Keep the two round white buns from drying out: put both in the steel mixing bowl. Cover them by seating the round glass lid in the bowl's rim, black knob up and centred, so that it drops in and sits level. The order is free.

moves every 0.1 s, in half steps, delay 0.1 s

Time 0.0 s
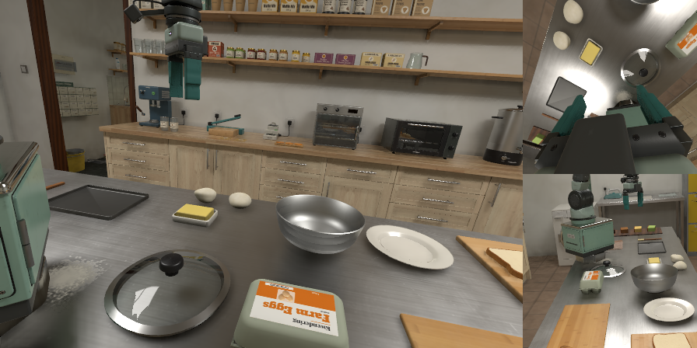C517 R459504392500600500556500417094e412404339

hold
R500508510
R499520528
R498536548
R499550567
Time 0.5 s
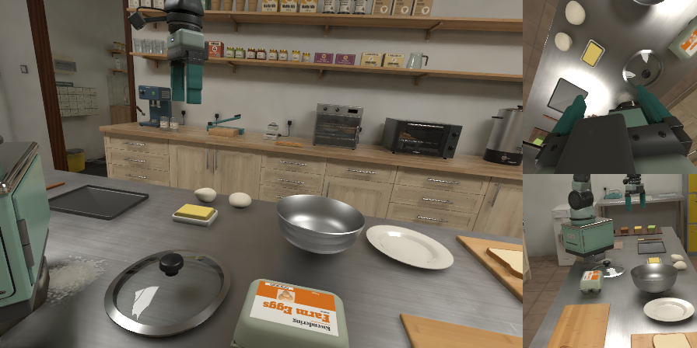C517 R459507396500600500556500417094e413405342

R500556577
R499560581
R499560581
R499560581
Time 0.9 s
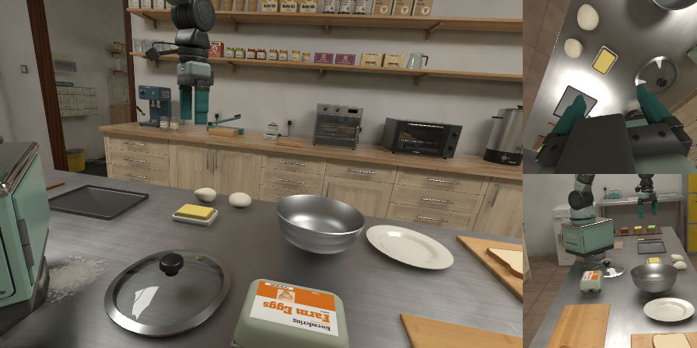C517 R459520413500600499556500417094e422411357

R499562581
R500562577
R500566575
R500572573
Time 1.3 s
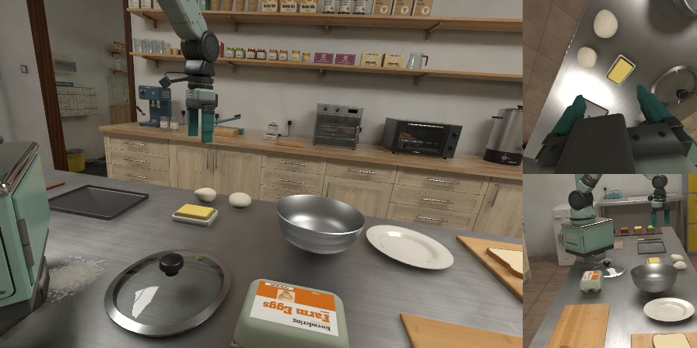C517 R459534430500600499556500417094e428422373

R499572567
R498578564
R500580553
R501588545
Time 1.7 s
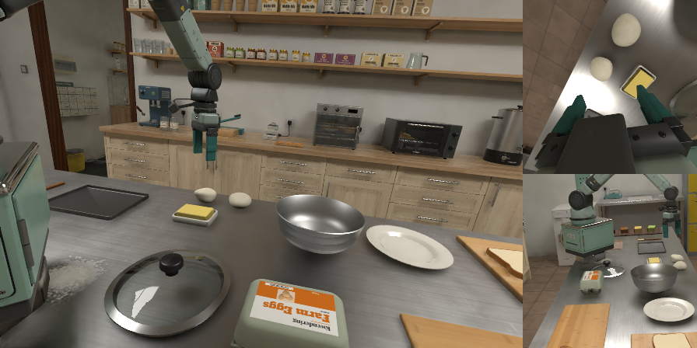C517 R458551445500600499556500417094e432437387

R501576529
R500558514
R499534506
R500512502
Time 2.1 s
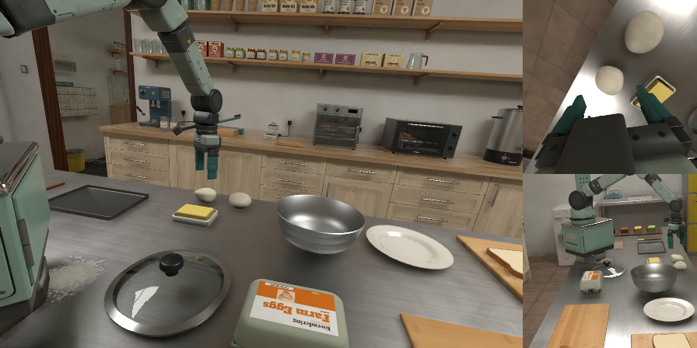C517 R458566450500600500556500417094e434450396

hold
hold
R500526500
R502552500
R502574498
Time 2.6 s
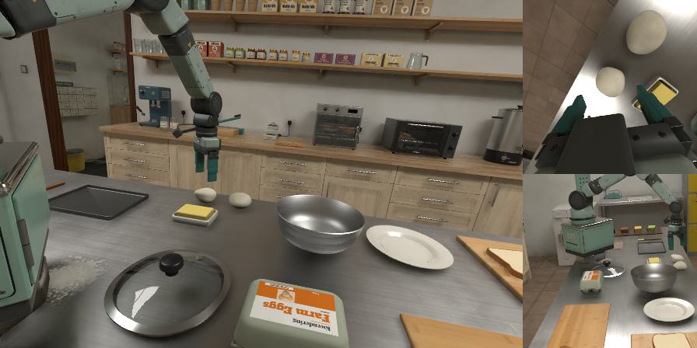C517 R459568451500600500556500417094e434453397

R502580500
R500566500
R500546500
R500522500
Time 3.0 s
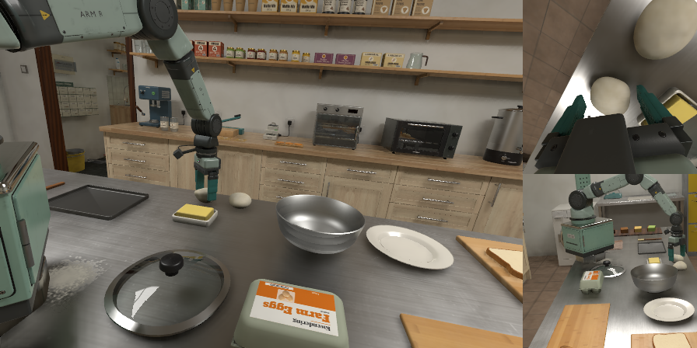C517 R459584450500600500556500417094e436464402

R500508500
hold
hold
R500498500500500500460
R500498500500500500460
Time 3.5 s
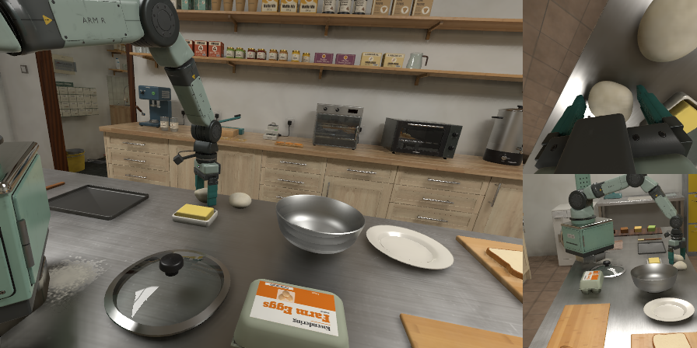C517 R459587450500600500556500417094e437467402

R500500500500500500460
hold
R500500500500500500471
hold
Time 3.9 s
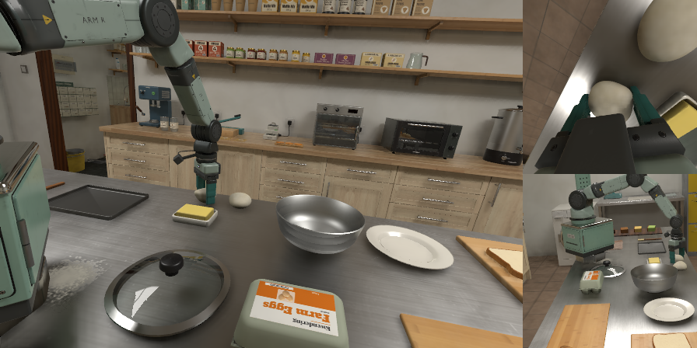C517 R459587451500600500556500417066e437466402

hold
hold
R500498500
R500484500
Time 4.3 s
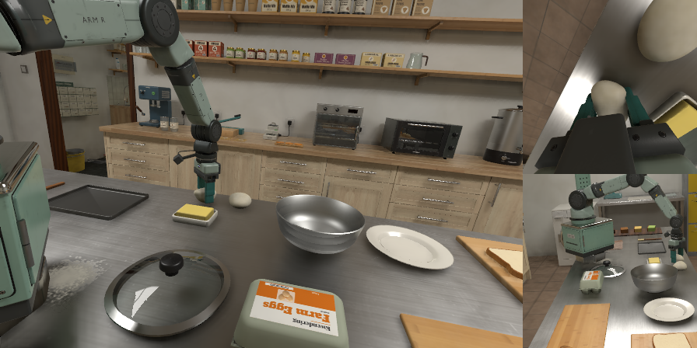C517 R459587451500600500556500417052e437466402

R500464498
R504440499
R509424495
R516420488
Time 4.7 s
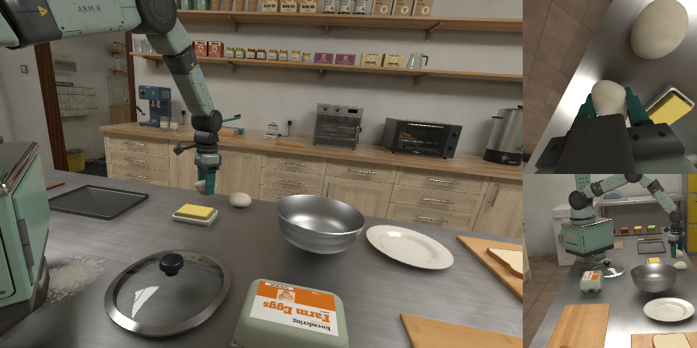C517 R459577450500600500556500417052e436461400

R523428483
R523446485
R520464489
R511484494
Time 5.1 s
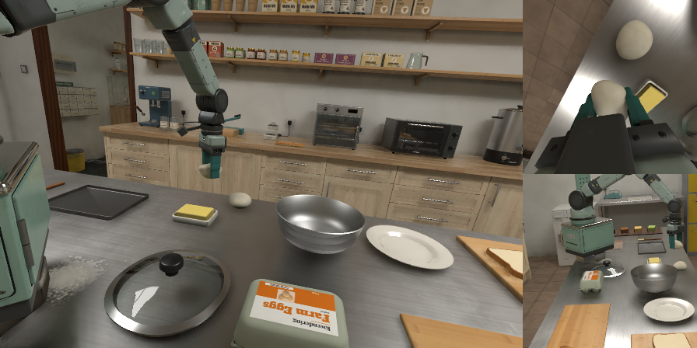C517 R464563447500600500556500417052e437450394

R502496498
hold
R500500500
R504498499
R520488489
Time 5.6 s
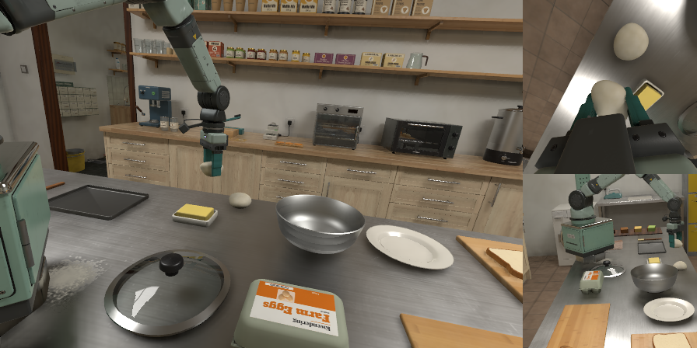C517 R465562447500600500556500417052e437448393

R540478478500500498500
R566472466502500498500
R586474457502500498500
R593482450503500496500
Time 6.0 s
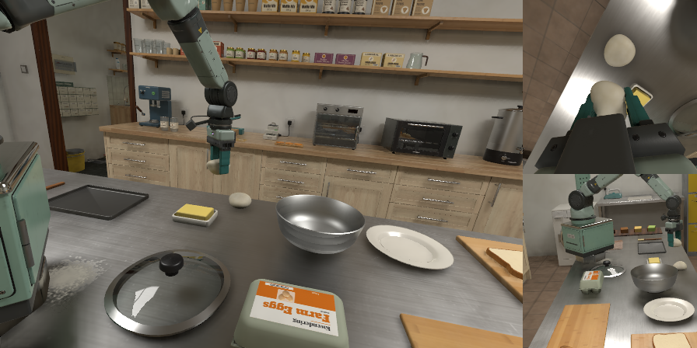C517 R474558442501600501556500417052e441446389

R599490449
R597496451503500496500
R597498449503500496500
R600500447501500496500
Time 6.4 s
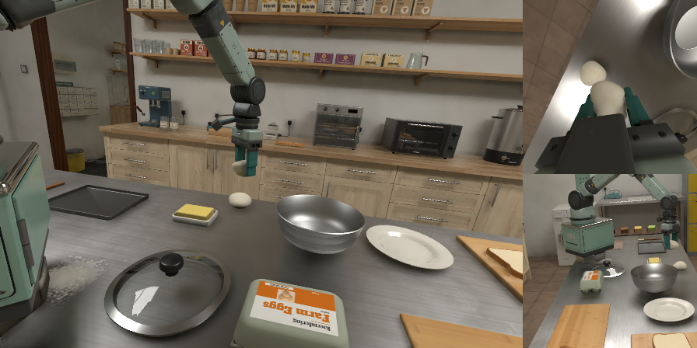C517 R494555431503600503556500417052e451446381

R600500447501500496500
R595500451503500496500
R597500449503500496500
R597500451503500496500
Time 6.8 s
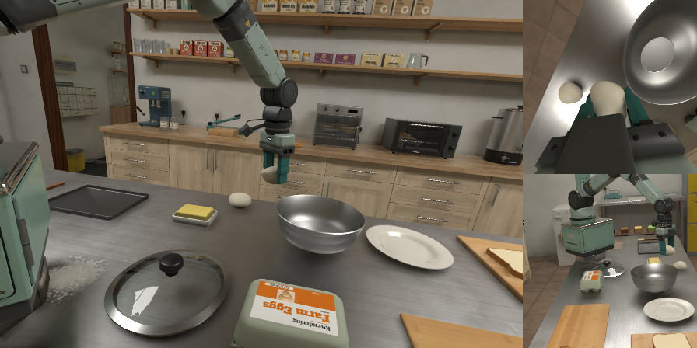C517 R516555419506600504556500417052e462451373

R597502449503500496500
R597514449503500496500
R591528454503500496500
R573558463503500496500
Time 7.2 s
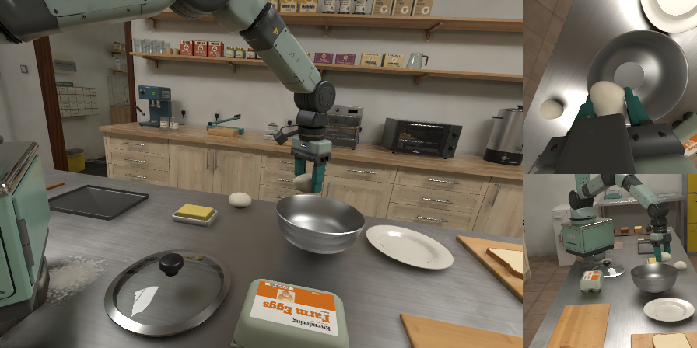C517 R538557408508600506557500418052e472460366

R549582475
R527590486500502498500
R509582497
R502564502500500498500
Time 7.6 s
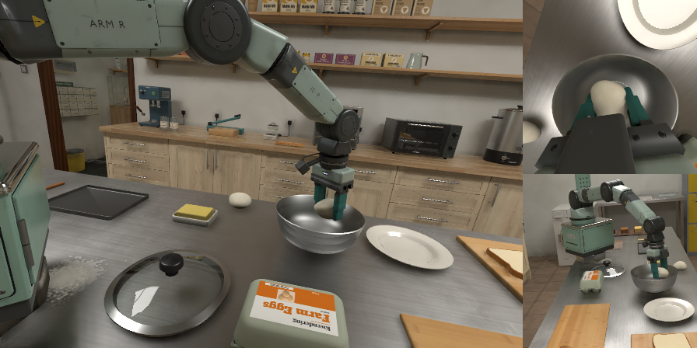C517 R549572401509599507556500417052e479479363

R500544502
R500522500
hold
R500498500
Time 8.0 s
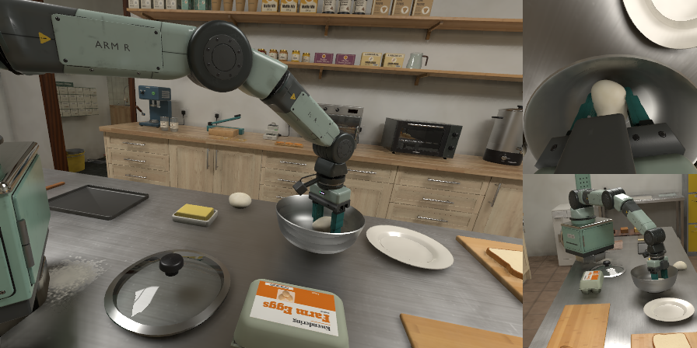C517 R550583402510599507556500417052e480487363

hold
hold
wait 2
R500500500500500500524
hold
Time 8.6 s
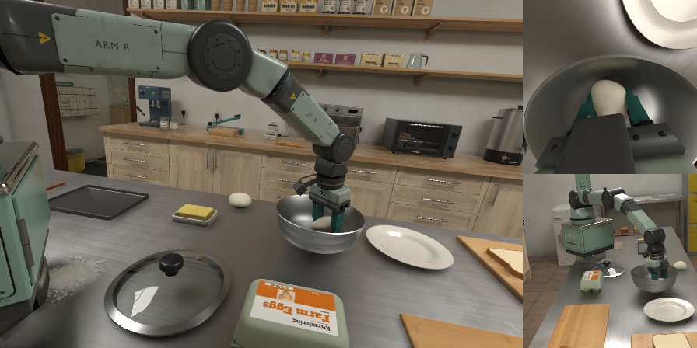C517 R550582402510599507556500417052e480487363

hold
hold
hold
hold
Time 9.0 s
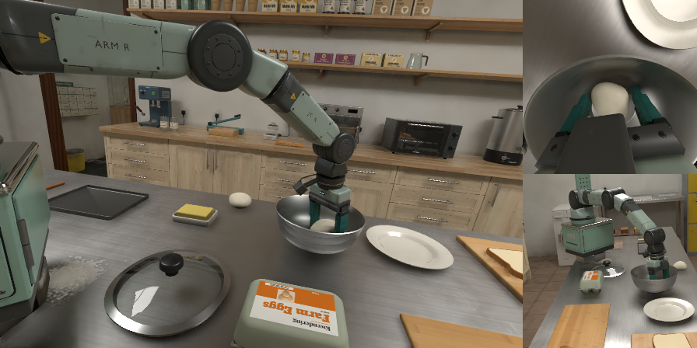C517 R550582402510599507556500417076e480487363

hold
R498478500
R498454500
R498428502
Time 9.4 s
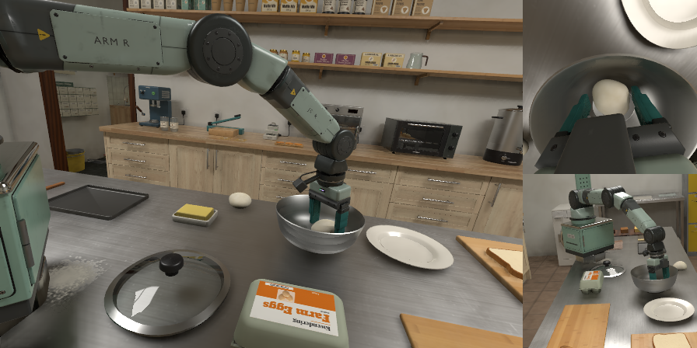C517 R549579402510599507556500417076e480485363

R491412507
R474410520500500502500
R456424531497500504518
R438448543497500504500
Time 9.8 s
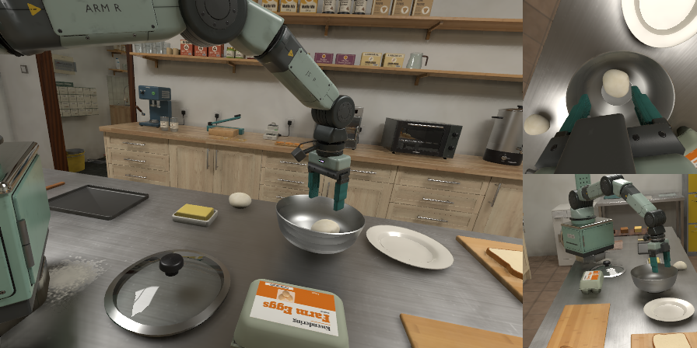C517 R545561405509599507556500417076e477470363

R423472552497500504500
R418490558497500504500
R418498558497500504500
R418500558497500506500
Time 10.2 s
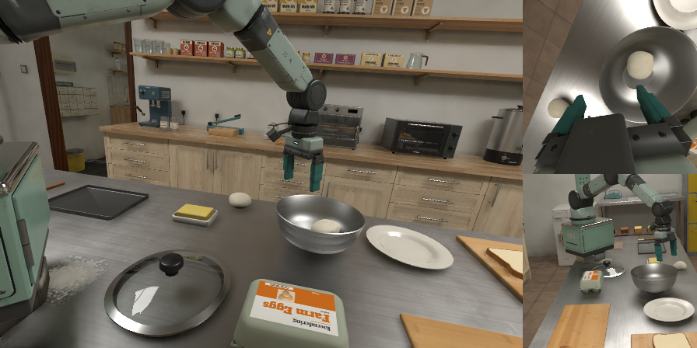C517 R529555416507600505556500417094e468458370

R420500556497500506500
R415502559497500504500
R417502560497500504500
R415506559497500504500
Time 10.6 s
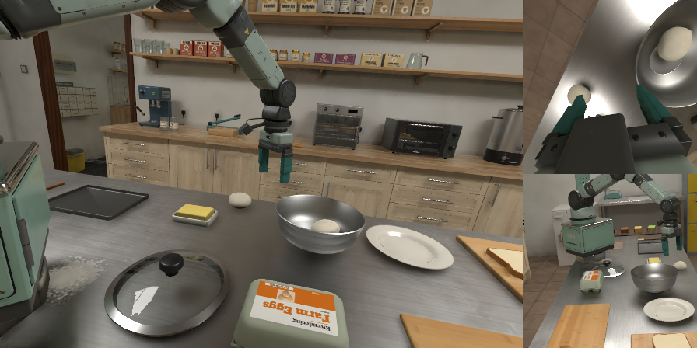C517 R511556429504600503556500417094e460454378

R420512554497500504500
R423524552497500504500
R431538548497500504500
R454544531497500504500
